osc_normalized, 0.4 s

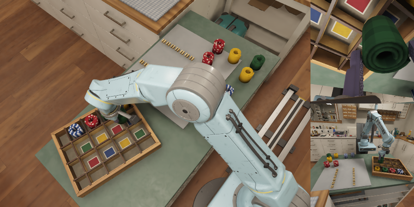R 621 102 144, 0 -1 -100, 48 -88 0, 52. Base. Camera 259 210 910, 34 -29 -89, -75 -66 -7

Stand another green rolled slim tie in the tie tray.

[0.161, 0.515, 0.002, 0.000, 0.000, 0.000, -0.29, 0.000, 0.000, 0.000]
